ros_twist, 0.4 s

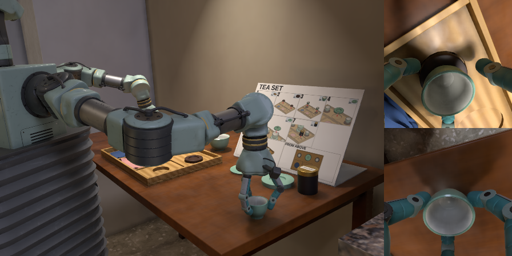R 215 -680 34, 0 0 -100, -36 93 0, 49, tips 0 -32 147, 29 17 147, -28 16 147. L 608 -59 45, 18 -11 -98, 89 -40 21, 75, tips 0 45 146, 39 -23 146, -39 -23 146. Base. Camera -536 -987 442, 82 52 -24, 52 -85 -7

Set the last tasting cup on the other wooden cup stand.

right_twist: {linear: {x: 0.009, y: 0.011, z: 0.072}, angular: {x: 0.00, y: 0.00, z: 0.00}}
right_gripper: {position: 0.034}
right_thumb: {thumb_x: 0.000, thumb_y: 0.000, thumb_z: 0.000}
right_index: {index_x: 0.002, index_y: -0.001, index_z: 0.001}
right_middle: {middle_x: 0.000, middle_y: 0.000, middle_z: 0.000}
left_twist: {linear: {x: -0.002, y: 0.001, z: 0.048}, angular: {x: 0.00, y: 0.00, z: 0.00}}
left_gripper: {position: 0.076}
left_thumb: {thumb_x: 0.000, thumb_y: 0.000, thumb_z: 0.000}
left_index: {index_x: 0.000, index_y: 0.000, index_z: 0.000}
left_middle: {middle_x: 0.000, middle_y: 0.000, middle_z: 0.000}
cmd_vel: {linear: {x: 0.000, y: 0.000}, angular: {z: 0.000}}
